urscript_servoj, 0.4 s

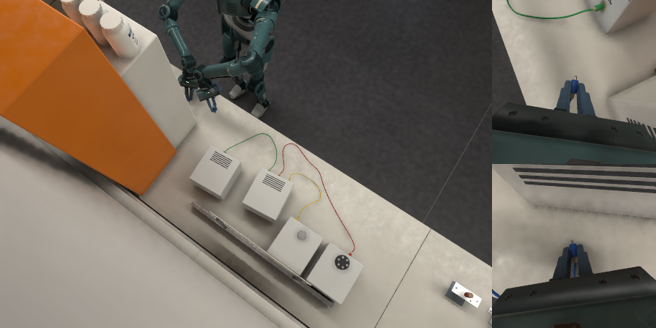R joints 60 7 -86 77 -144 59 48, 536 90 16, 49 29 -82, 51 -86 0, 13. L joints 100 33 -126 99 -113 83 136, 507 273 91, 25 52 -82, 90 -43 0, 13. Torso joints 503. Base. Camera 903 1011 1711, -17 -23 -96, -70 71 -5
servoj([1.0556, 0.1204, -1.4987, 1.3486, -2.5158, 1.0226, 0.8446]) # right
rq_move(224) # right
servoj([1.7443, 0.5745, -2.1920, 1.7218, -1.9742, 1.4435, 2.3737]) # left
rq_move(226) # left
set_torso([0.503])
set_base([0.000, 0.000, 0.0000])

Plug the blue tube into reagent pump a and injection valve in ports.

servoj([1.0640, 0.1234, -1.4940, 1.3585, -2.5092, 1.0345, 0.8433]) # right
rq_move(255) # right
servoj([1.7621, 0.5778, -2.1859, 1.7399, -1.9729, 1.4483, 2.3547]) # left
rq_move(255) # left
